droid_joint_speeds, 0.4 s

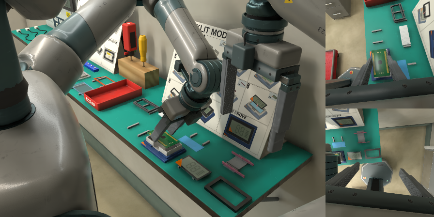R joints 99 11 -64 110 -71 113 -75, 441 14 229, 0 0 -100, 0 -100 0, 128. L joints -62 147 55 132 107 -92 10, 396 290 52, -19 51 -84, 97 24 -7, 49. Torso joints 605. Camera 90 -356 550, 37 78 -50, 90 -43 -1

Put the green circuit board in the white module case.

[0.00, 0.00, 0.00, 0.00, 0.00, 0.00, 0.00, 0.00, -0.05, 0.01, -0.01, -0.01, -0.03, 0.00, -0.01, 0.68, 0.001]
